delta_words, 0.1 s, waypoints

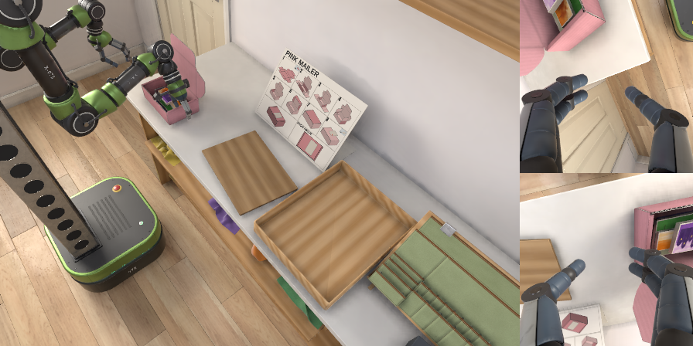R -256 957 1016, 5 99 13, -56 -8 82, 58, tips 0 -37 145, 12 37 146, -12 38 147. L -564 964 1315, 49 87 0, -86 49 -11, 49, tips 0 34 145, 12 -33 147, -12 -33 147. Base. Camera 1089, 3 80 60, 100 -4 0

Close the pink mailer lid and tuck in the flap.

R right 30 up 9 near 5 tipaway 8 cw 12 tipleft 6 open 2t500498500i500501500m500500500 L away 1 tipaway 0t500500500i500500500m500500500 B501500500
